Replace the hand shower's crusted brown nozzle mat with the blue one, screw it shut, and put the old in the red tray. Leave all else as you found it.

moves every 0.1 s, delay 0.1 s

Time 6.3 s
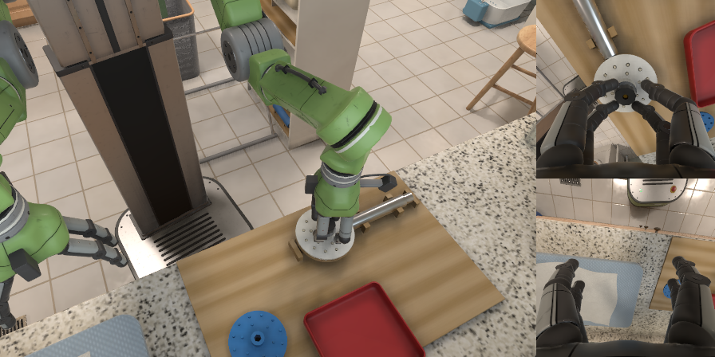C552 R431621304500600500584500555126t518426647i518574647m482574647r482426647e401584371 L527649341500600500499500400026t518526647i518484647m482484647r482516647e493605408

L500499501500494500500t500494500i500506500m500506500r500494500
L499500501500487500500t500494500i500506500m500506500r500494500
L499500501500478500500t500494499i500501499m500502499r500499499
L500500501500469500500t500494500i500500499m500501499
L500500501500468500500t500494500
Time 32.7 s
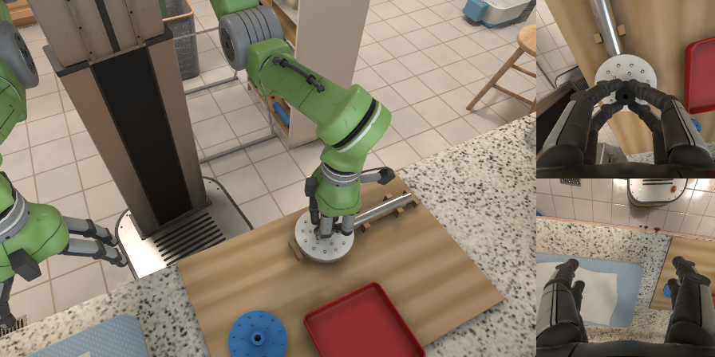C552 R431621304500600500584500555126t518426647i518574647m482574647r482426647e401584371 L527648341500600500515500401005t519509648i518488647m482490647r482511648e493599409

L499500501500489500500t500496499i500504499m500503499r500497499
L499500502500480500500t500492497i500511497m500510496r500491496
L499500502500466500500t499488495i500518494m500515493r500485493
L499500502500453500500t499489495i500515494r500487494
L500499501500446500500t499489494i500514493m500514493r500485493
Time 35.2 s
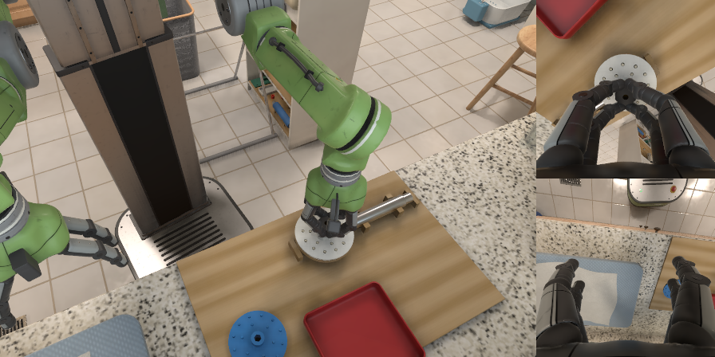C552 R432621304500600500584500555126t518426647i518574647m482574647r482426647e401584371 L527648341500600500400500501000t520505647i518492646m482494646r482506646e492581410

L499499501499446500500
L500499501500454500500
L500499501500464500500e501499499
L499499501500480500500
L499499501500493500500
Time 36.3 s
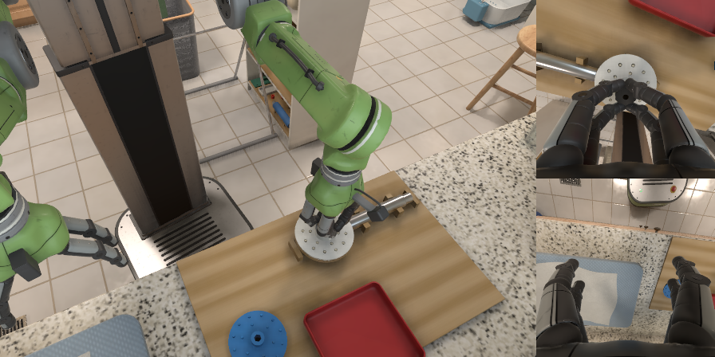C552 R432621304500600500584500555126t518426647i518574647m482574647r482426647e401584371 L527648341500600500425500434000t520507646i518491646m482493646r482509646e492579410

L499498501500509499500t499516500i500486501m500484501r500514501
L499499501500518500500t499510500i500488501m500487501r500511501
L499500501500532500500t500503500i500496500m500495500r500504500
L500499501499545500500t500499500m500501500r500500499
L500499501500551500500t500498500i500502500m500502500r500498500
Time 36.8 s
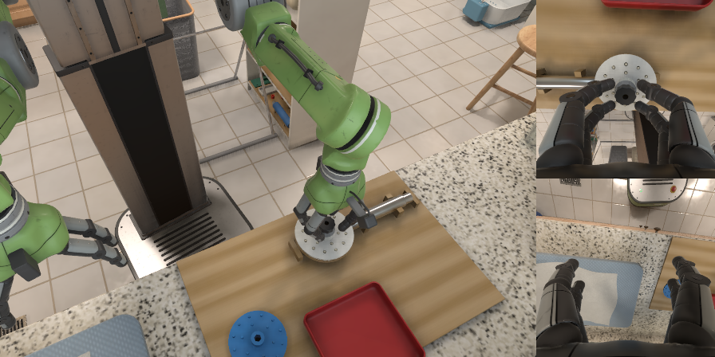C552 R431621304500600500584500555126t518426647i518574647m482574647r482426647e401584371 L527648341500600500403500474028t519522647i518478647m482477647r482522647e492581410

L500499501500552500500m500502500
L499499501500552500500
L500499501500552500500
L500500501500553500500
L500500501500552500500
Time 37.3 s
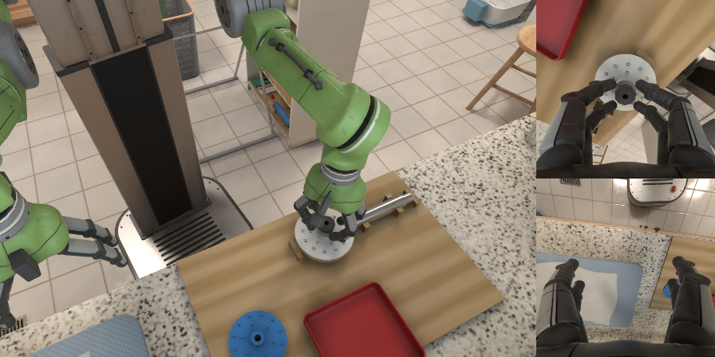C552 R431621304500600500584500555126t518426647i518574647m482574647r482426647e401584371 L527648341500600500424500565026t518521646i518479647m482479647r482520647e492584410

L499500501500552500500
L499499501500552500500
L500499501500553500500
L500499501500553500500
L500499501500552500500
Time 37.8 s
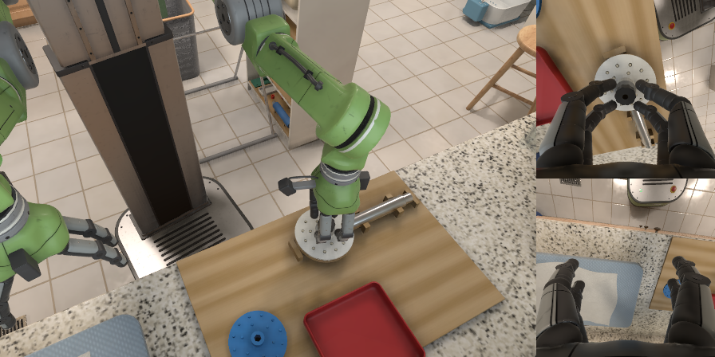C552 R431621304500600500584500555126t518426647i518574647m482574647r482426647e401584371 L527648341500600500510500600026t518521646i518479647m482479647r482520647e492588410

L499500501500552500500
L499500501500553500500
L500499501500553500500
L500499501500553500500
L500499501500552500500
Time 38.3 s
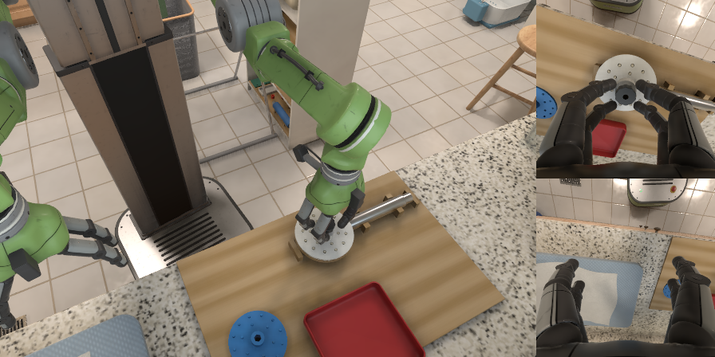C552 R431621304500600500584500555126t518426647i518574647m482574647r482426647e401584371 L527648341500600500587500548026t518521646i518479647m482479647r482520647e492591410

L499500501500552500500
L499499501500552500500
L499499501500553500500
L500499501500553500500
L500500501500552500500
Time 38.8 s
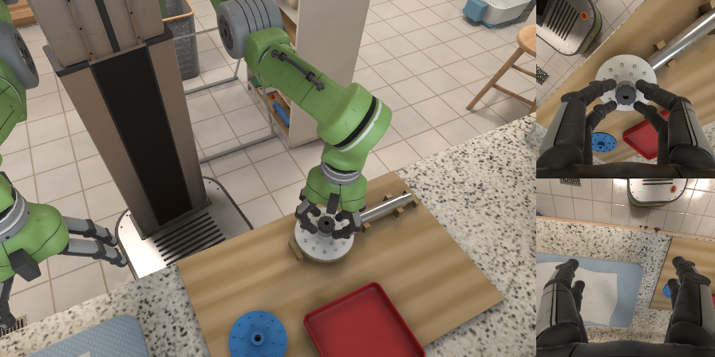C552 R431621304500600500584500555126t518426647i518574647m482574647r482426647e401584371 L527648341500600500590500456026t518521646i518479647m482479647r482520647e493594409

L500500501499551499500
L499499501499544500500
L499499501500535500500
L500499501500520500500
L500500501500507500500
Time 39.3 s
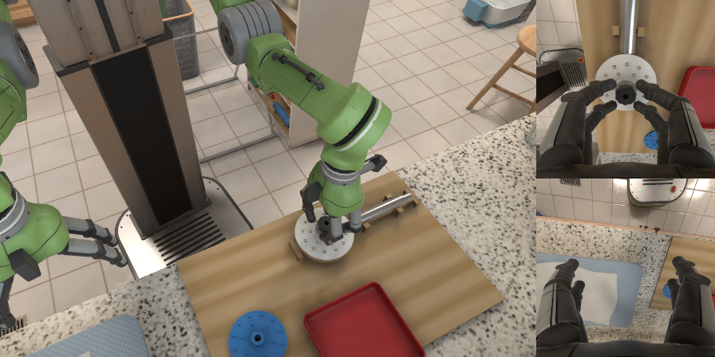C552 R431621304500600500584500555126t518426647i518574647m482574647r482426647e401584371 L527648341500600500540500408026t518521646i518479647m482479647r482520647e493597409

hold
hold
Lt500498500i500503500m500503500r500497500
Lt500495500i500505500m500505500r500495500
L499499501500499500500i500505500m500505500r500495500
Lt500495500i500505500m500505500r500494500
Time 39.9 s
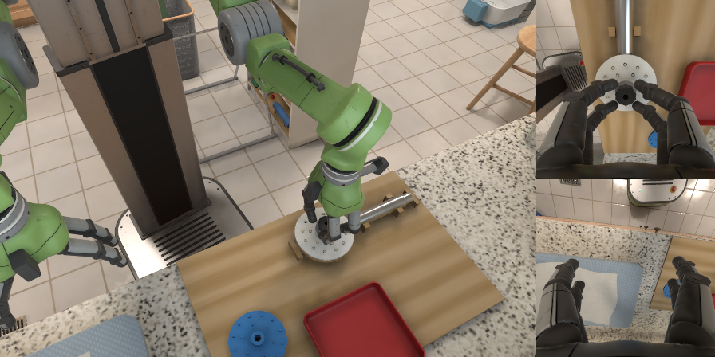C552 R431621304500600500584500555126t518426647i518574647m482574647r482426647e401584371 L527648341500600500540500408018t518517646i518483647m482483647r482517647e493597409

L499499501500499500500t500495500i500505500m500505500r500494500
Lt500495500i500505500m500505500r500494500
L500499501500499500500t500495500i500505500m500505500r500494500
Lt500501500i500505500m500506500r500494500
L499500501500498500500t500498499i500502499m500502499r500497499
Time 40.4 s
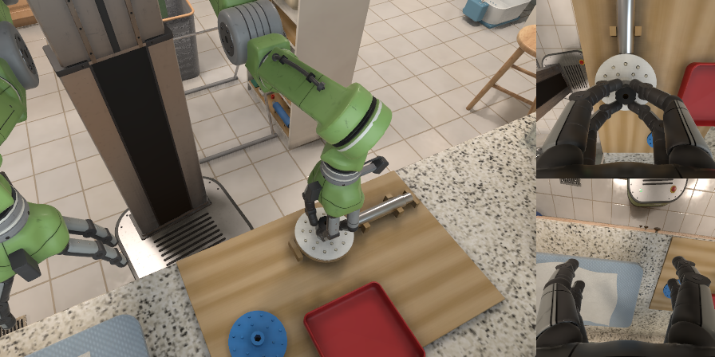C552 R431621304500600500584500555126t518426647i518574647m482574647r482426647e401584371 L527648341500600500541500409008t518512647i518488647m482488647r482510648e493597409

L499500501500495500500t500495498i500507497m500507497r500493497
L500500501500489500500t500492497i500509495m500510495r500490495
L500499501500481500500m500509496
L499499501500467499500t500493497r500492496
L499498501500455499500i500508497m500507497r500492496
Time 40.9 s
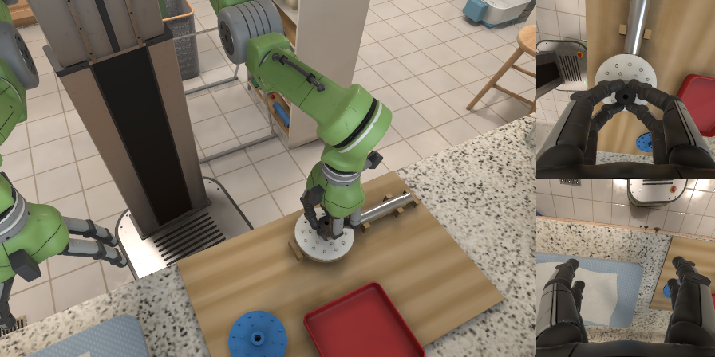C552 R432622304500600500584500555126t518426647i518574647m482574647r482426647e401584371 L527648341500600500566500425003t519510646i518491645m482492645r482507646e492596409

L499498501499449500500t500494498i500509497m500508497r500492496
L500498501499448500500t499493497i500510496m500509496r500490495
L500498501500447500500t499493497i500511495m500511495r500489495
L500498501500448500500t499493497r500488495
L499498501500448500500
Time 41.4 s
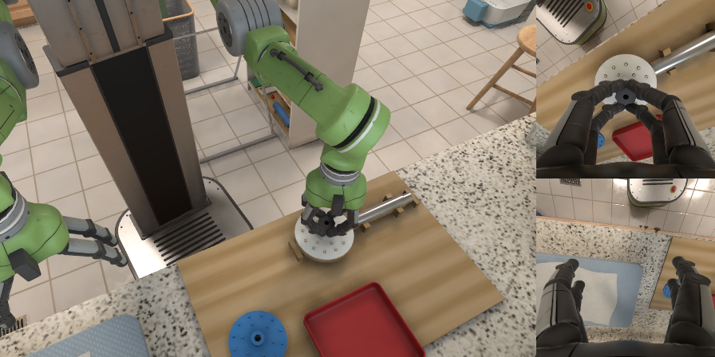C552 R431621304500600500584500555126t518426647i518574647m482574647r482426647e401584371 L527648341500600500599500511000t519508645i518493645m482493645r482507646e492592410

L499498501500448500500
L499498501500448500500
L499498501500448500500
L499498501500449500500
L499498501499448500500
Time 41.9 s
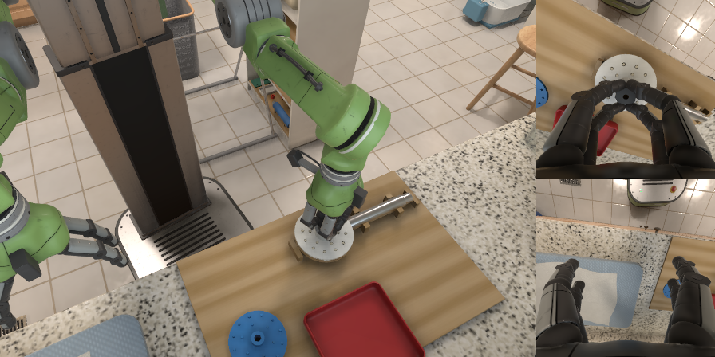C552 R432621304500600500584500555126t518426647i518574647m482574647r482426647e401584371 L527648341500600500549499587000t519508645i518493645m482493645r482507646e492587410

L499498501499448500500e501496500
L499498501500448500500
L499498501500448500500
L499498501500448500500
L499498501500448500500
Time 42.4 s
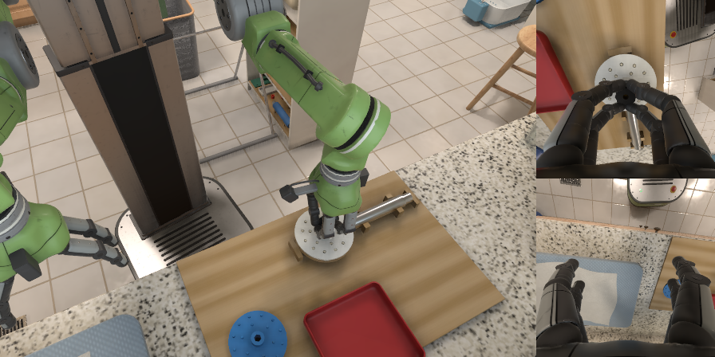C552 R432621304500600500584500555126t518426647i518574647m482574647r482426647e401584371 L527648341500600500457500590000t519508645i518492645m482493645r482506646e492584410

L499498501499448500500
L499497501499448500500
L499497501500448500500
L499497500500448500500e501494498
L499496500500449500500e500500499
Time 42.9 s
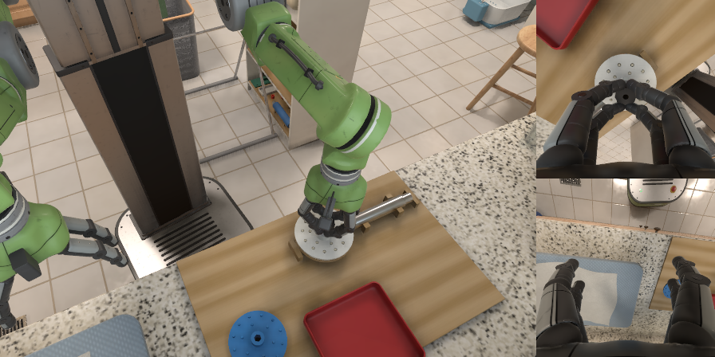C552 R432621304500600500584500555126t518426647i518574647m482574647r482426647e401584371 L527648341500600500401500517000t519508645i518492645m482493645r482506646e492580410

L499495501500448500500
L499495501500449500500
L499496501500456499500
L499497501500465499500
L499498502500480500500
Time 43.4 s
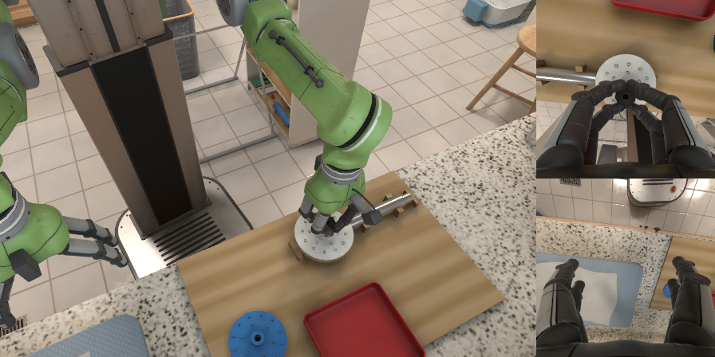C552 R431621304500600500584500555126t518426647i518574647m482574647r482426647e401584371 L527646341500600500421500438000t519508645i518492645m482493645r482506646e492577410

L500500501500493500500
L500500501
hold
L499499501
L499495501
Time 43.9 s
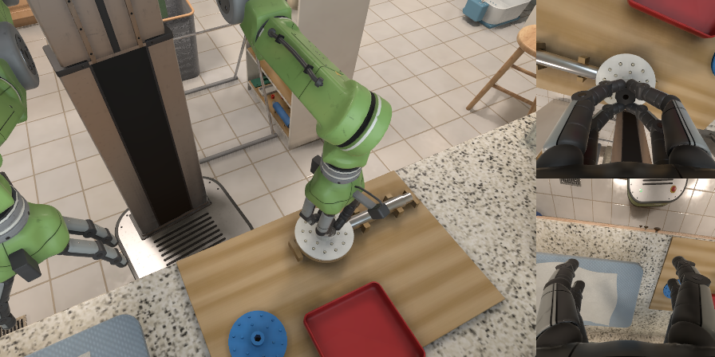C552 R432621304500600500584500555126t518426647i518574647m482574647r482426647e401584371 L527647341500600500426500433000t519508645i518492645m482493645r482506646e492577410

L500491501500501500500
L504487500500507500500
L510484498500514500500
L519488494500518500500
L527495490500519500500
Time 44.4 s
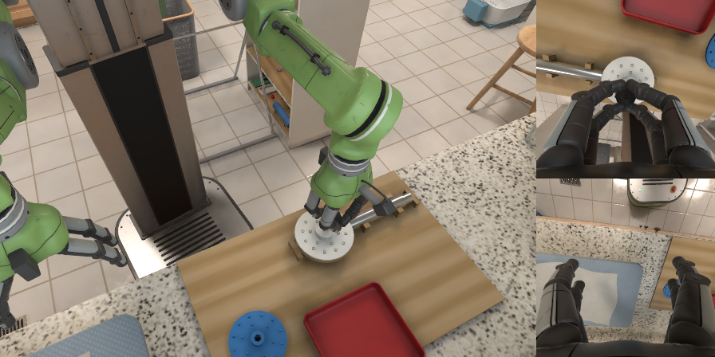C552 R431621304500600500584500555126t518426647i518574647m482574647r482426647e401584371 L531641339500600500415500447000t519507645i518493645m482494645r482506646e495575407

L532499488500519500500
L532499488500519500500
L530501490499519500500
L527504491499519499500
L522509493499519499500
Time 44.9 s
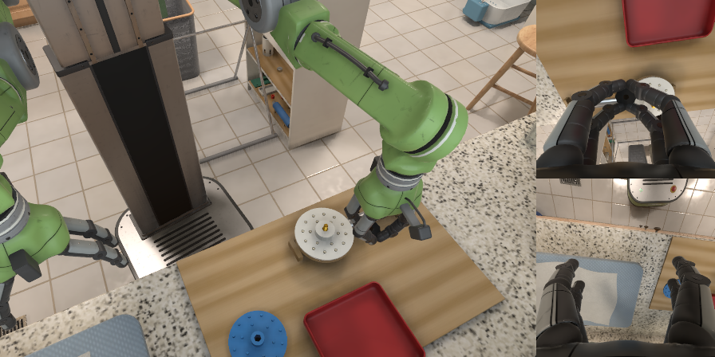C552 R432622304500600500584500555126t518426647i518574647m482574647r482426647e401585371 L547642333500600501402500479000t519507645i518493645m482494645r482506646e505574397

L516515495499520499500
L510523497499520499500
L505528499499519499500
L501529500499517500500
L499528501500515500500
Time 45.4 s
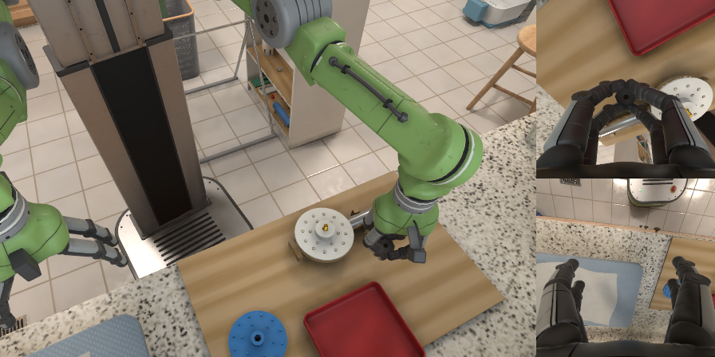C552 R432621304500600500584500555126t518426647i518574647m482574647r482426647e401584371 L552654331499600500401499514000t519507645i518493645m482494645r482506646e509578394

L499522501500511499500
L499516501499506499500
L499509501
hold
L499502502500500500500
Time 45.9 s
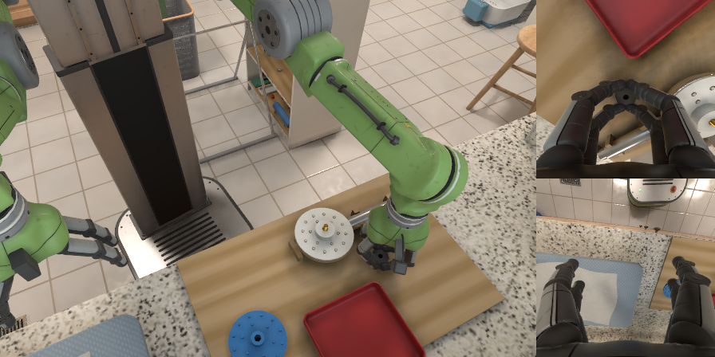C552 R431621305500600500584500555126t518426647i518574647m482574647r482426647e401584371 L552661331500600500403500525000t519507645i518493645m482494644r482506646e510581393

hold
Li500510496
Lt499500499i500504498m500502498r500496497
Lt499510501i500491501m500490501r500509500e500504500
Lt499517502i500483502m500482502r500518501
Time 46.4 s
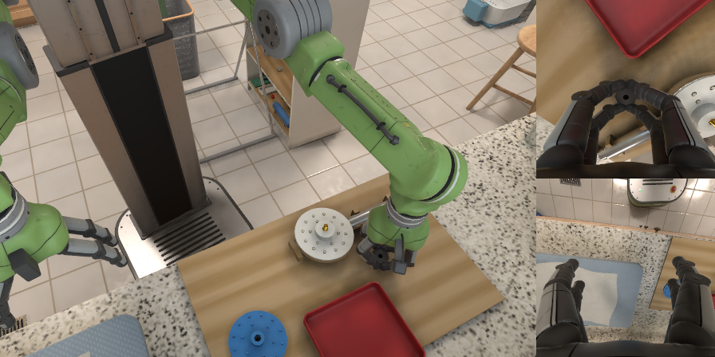C552 R431621304500600500584500555126t518426647i518574647m482574647r482426647e401585371 L553661331500600500403500525000t519508644i518492645m482493644r482507645e510582393

Lt499518502i500481502m500480503r500520502
Lt500513501i500483501m500483502r500517501
L499498501i500490500m500493500r500507500
L499490501500501500500t500501500i500493500m500498500r500502500e499501501
L500480501500504500500i500499500m500501500r500499500e499498502
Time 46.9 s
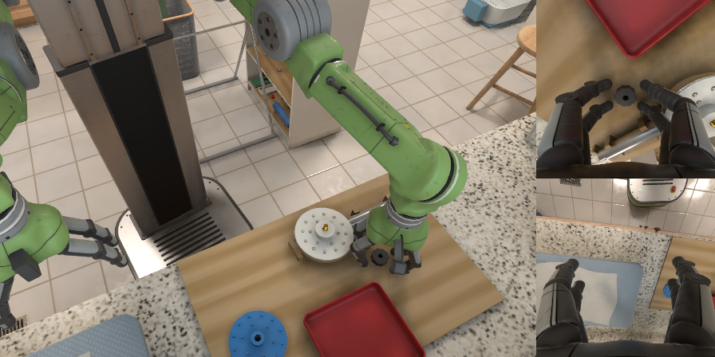C552 R432621304500600500584500555126t518426647i518574647m482574647r482426647e401585371 L552660331500600500403500526040t518527647i518472646m482474646r482526646e509583394

L500472501500509500500t500498500i500502500e499494502
L499468501500514500500i500504500
L497470502500516500500
L494472503500517500500
L487479506501517500500
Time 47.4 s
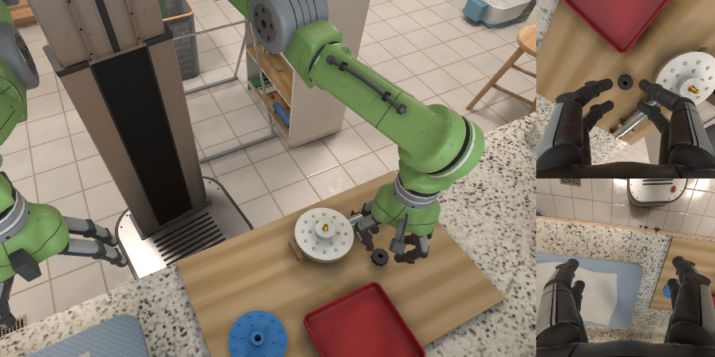C552 R432621304500600500584500555126t518426647i518574647m482574647r482426647e401584371 L552645331501600499412501548035t518525647i518475646m482474647r482526646e508580396

L480487508501517501500
L474495511501517501500
L470498512500517500500
L468500513500517500500
L468500513501517501500
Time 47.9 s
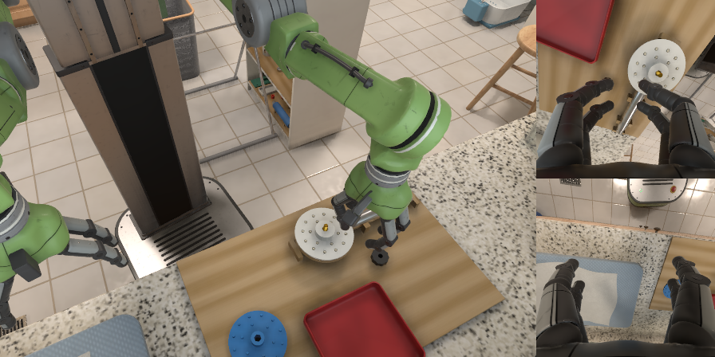C552 R431621304500600500584500555126t518426647i518574647m482574647r482426647e401584371 L538641336501600499432501573034t518525647i518475646m482474647r482526646e499583404

L470502512501517501500
L474504510500516501500
L482508508501513501500
L491511505501510500500
L497508502
